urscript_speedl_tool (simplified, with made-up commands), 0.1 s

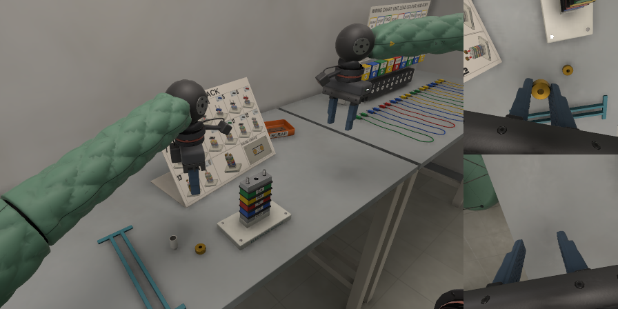R 295 341 749, 0 100 0, -61 0 79, 46. L -96 416 566, 0 100 0, 23 0 -97, 24. Camera 561, -1 51 86, 100 2 0

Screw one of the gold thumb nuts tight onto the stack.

right: speedl(in_tool([0.000, 0.000, 0.000, 0.00, 0.00, 0.00]), a=5)
right: rq_move(148)
left: speedl(in_tool([0.191, 0.002, -0.112, -0.02, -0.01, -0.18]), a=5)
left: rq_move(255)
